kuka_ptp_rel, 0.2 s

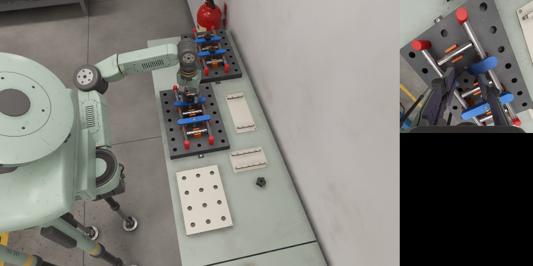R joints -96 111 77 98 67 100 115, 576 335 102, 0 0 -100, 86 -51 0, 44. Torso joints 582. Base. Camera 462 -431 1006, 11 54 -84, 98 -20 0

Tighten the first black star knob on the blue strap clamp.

PTP_REL {A1 -0.07, A2 0.44, A3 0.26, A4 -0.06, A5 -0.31, A6 -0.30, A7 -22.18}
SET_torso({t1 -1.2})
